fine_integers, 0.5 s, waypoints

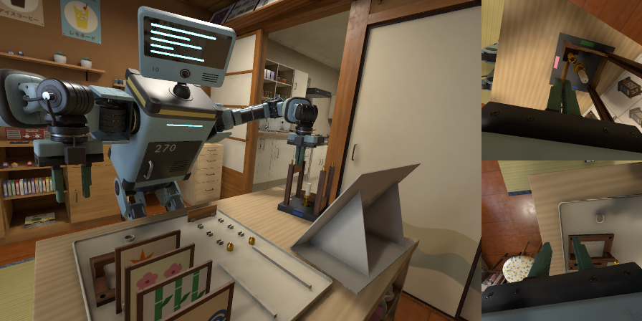R 379 -424 158, 0 0 -100, -2 100 0, 36. L 544 317 191, -1 0 -100, 100 10 -1, 4. Base. Camera 957 -531 360, -64 74 -19, 74 67 9
37860,-42390,15797,327,-31372,-25,3615,54430,31715,19103,-21081,-23254,86,385,0,0,0

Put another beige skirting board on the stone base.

37868,-42382,15801,326,-31370,-24,3615,54333,31733,9968,-21094,-23281,-86,0,-2,-5,0
